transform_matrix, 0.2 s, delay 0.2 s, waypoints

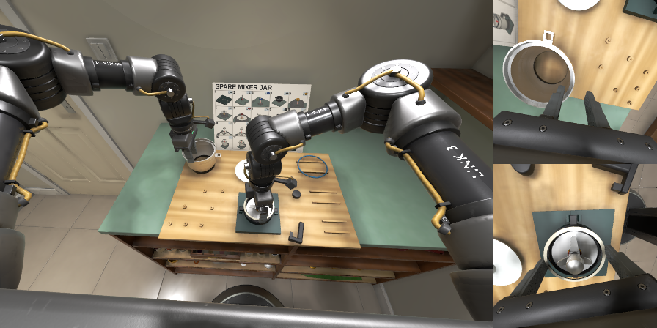R 418 -22 77, -1 0 -100, -98 -21 1, 101. L 566 224 145, 0 0 -100, -100 0 0, 36. Base. Camera 127 4 622, 65 3 -76, 5 -100 0
right matrix: 0.205 -0.979 -0.011 0.418 -0.979 -0.205 -0.002 -0.022 0.000 0.011 -1.000 0.077; gripper: 0.101
left matrix: 0.002 -1.000 -0.002 0.566 -1.000 -0.002 -0.002 0.224 0.002 0.002 -1.000 0.145; gripper: 0.036
base: 0.000 0.000 0.000

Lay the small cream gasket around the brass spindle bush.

right matrix: 0.196 -0.981 -0.003 0.418 -0.981 -0.196 0.001 -0.023 -0.001 0.003 -1.000 0.065; gripper: 0.091
left matrix: -0.015 -1.000 -0.003 0.566 -1.000 0.015 -0.002 0.225 0.002 0.003 -1.000 0.145
